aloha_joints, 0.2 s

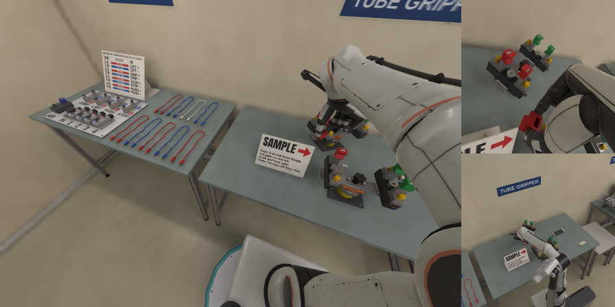R joints -12 -6 105 -52 72 46, 582 17 238, 1 3 -100, 73 -68 -1, 13, tips 21 42 176, 22 87 178, 10 64 89, -14 61 79, -31 59 72. Torso joints 400. Base. Camera 13 186 643, 61 25 -76, 38 -93 0
[-0.203, -0.100, 1.828, -0.912, 1.253, 0.811, 0.09, 0.021, 0.042, 0.176, 0.022, 0.087, 0.178, 0.010, 0.064, 0.089, -0.014, 0.061, 0.079, -0.031, 0.059, 0.072, 0.400, 0.000, 0.000, 0.000]

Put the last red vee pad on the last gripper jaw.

[-0.206, -0.115, 1.805, -1.061, 1.523, 0.934, 0.00, 0.023, 0.057, 0.172, 0.024, 0.074, 0.174, 0.010, 0.064, 0.089, -0.014, 0.061, 0.079, -0.030, 0.059, 0.072, 0.400, 0.000, 0.000, 0.000]
